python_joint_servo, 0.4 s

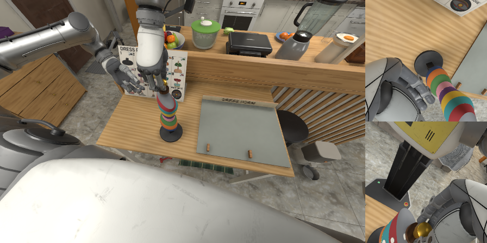R joints 120 15 -79 90 143 -81 -91, 404 188 376, 20 1 -98, -98 -7 -20, 21, tips 15 32 136, 26 69 137, 7 68 137, -11 44 71. L joints 22 88 -18 116 137 -81 99, 432 314 299, -35 -93 -10, -7 -8 99, 27, tips 14 -24 135, 25 -68 137, 7 -66 137, -11 -43 72. Torso joints 813. Base. Camera 120 25 655, 49 16 -86, 31 -95 0
right.servo_j([2.091, 0.261, -1.384, 1.569, 2.503, -1.406, -1.588])
right.gripper.move(0.021)
right.move_thumb(0.015, 0.032, 0.136)
right.move_index(0.026, 0.069, 0.137)
right.move_middle(0.007, 0.068, 0.137)
right.move_ring(-0.011, 0.044, 0.071)
left.servo_j([0.377, 1.541, -0.311, 2.030, 2.384, -1.415, 1.728])
left.gripper.move(0.027)
left.move_thumb(0.014, -0.024, 0.135)
left.move_index(0.025, -0.068, 0.137)
left.move_middle(0.007, -0.066, 0.137)
left.move_ring(-0.011, -0.043, 0.072)
torso.move(0.813)
base.move(0.000, 0.000, 0.000)

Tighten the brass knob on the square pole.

right.servo_j([2.097, 0.375, -1.436, 1.721, 2.449, -1.066, -0.976])
right.gripper.move(0.006)
right.move_thumb(0.019, 0.047, 0.132)
right.move_index(0.025, 0.061, 0.135)
right.move_middle(0.006, 0.059, 0.134)
right.move_ring(-0.011, 0.044, 0.072)
left.servo_j([0.376, 1.541, -0.312, 2.030, 2.383, -1.415, 1.726])
left.move_index(0.025, -0.067, 0.137)
left.move_middle(0.006, -0.066, 0.137)
torso.move(0.814)
